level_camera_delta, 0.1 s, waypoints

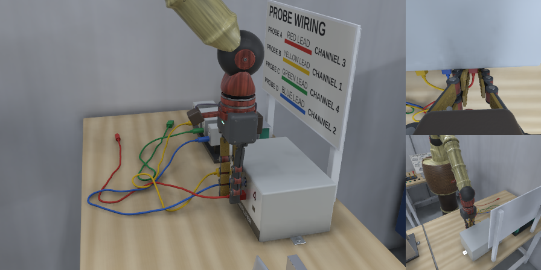R 61 447 738, -2 100 -1, 24 0 -97, 17. Camera 515, 0 40 92, 100 0 0

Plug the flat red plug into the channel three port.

R515496504500500498483
